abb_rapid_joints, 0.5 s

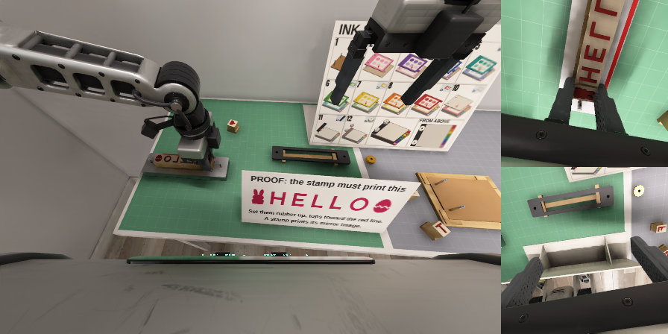R joints 90 51 -61 119 -74 115 -108, 349 -202 245, 0 0 -100, 0 -100 0, 110. L joints 98 36 -112 121 -92 72 -11, 349 113 47, -1 0 -100, 100 -8 -1, 25. Torso joints 421. Base. Head 0 59. Camera 108 0 418, 52 0 -86, 0 -100 0
T_ROB_R: MoveAbsJ [90.3,50.8,-60.8,119.3,-74.4,115.2,-107.9], vmax, fine, tool0;
T_ROB_R: g_MoveTo 110.0;
T_ROB_L: MoveAbsJ [98.5,36.2,-111.7,120.7,-92.2,72.1,-11.1], vmax, fine, tool0;
T_ROB_L: g_MoveTo 25.3;
Set_torso [421.0];
Set_base [0.0,0.0,0.0];
Set_head [0.1,58.9];

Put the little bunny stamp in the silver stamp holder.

T_ROB_L: MoveAbsJ [98.1,36.1,-111.9,120.5,-92.6,71.9,-11.1], vmax, fine, tool0;
T_ROB_L: g_MoveTo 20.7;
Set_base [-0.2,0.0,0.0];
